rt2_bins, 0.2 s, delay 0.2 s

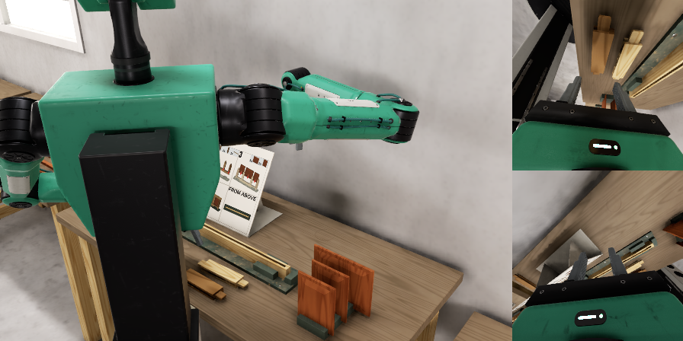R 535 -402 1100, -1 1 -100, -96 -27 0, 42. L 278 -53 907, -40 -37 -84, 67 -75 1, 62. Base. Camera -946 -172 1775, 89 -6 -46, -8 -100 -3

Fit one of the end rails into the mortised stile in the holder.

0 128 128 128 127 128 128 158 126 126 118 128 130 129 112 128 128 128
